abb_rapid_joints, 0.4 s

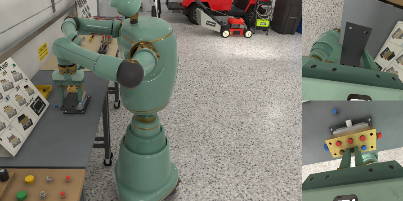R joints 106 11 -94 109 -115 102 78, 376 19 992, 0 0 -100, -21 -98 0, 12. L joints 127 70 -107 122 -114 114 -88, 398 320 1053, 0 0 -100, 98 -21 0, 58. Torso joints 303. Base. Camera 331 1276 1567, -24 -84 -49, -97 25 4
T_ROB_R: MoveAbsJ [106.5,10.6,-94.2,108.5,-115.5,102.3,77.7], vmax, fine, tool0;
T_ROB_R: g_MoveTo 12.3;
T_ROB_L: MoveAbsJ [127.3,70.0,-107.2,122.2,-114.4,114.0,-88.5], vmax, fine, tool0;
T_ROB_L: g_MoveTo 57.9;
Set_torso [302.9];
Set_base [0.0,0.0,0.0];

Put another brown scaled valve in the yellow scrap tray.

T_ROB_R: MoveAbsJ [107.1,10.7,-93.7,108.5,-114.9,102.8,77.3], vmax, fine, tool0;
T_ROB_R: g_MoveTo 0.0;
T_ROB_L: MoveAbsJ [127.4,70.0,-107.2,122.2,-114.4,114.2,-88.5], vmax, fine, tool0;
T_ROB_L: g_MoveTo 32.7;
Set_base [0.0,-0.1,0.0];
